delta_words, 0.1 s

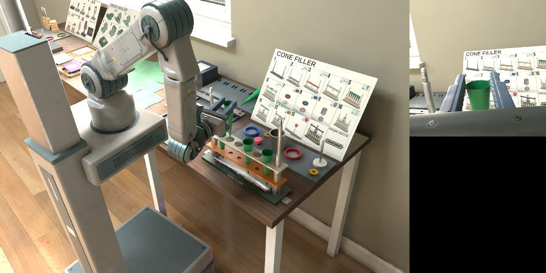R 32 567 970, 60 -14 78, 79 1 -61, 34. Base. Camera 832, -4 58 81, 100 7 0

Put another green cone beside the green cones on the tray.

R down 23 close 4 B500500500
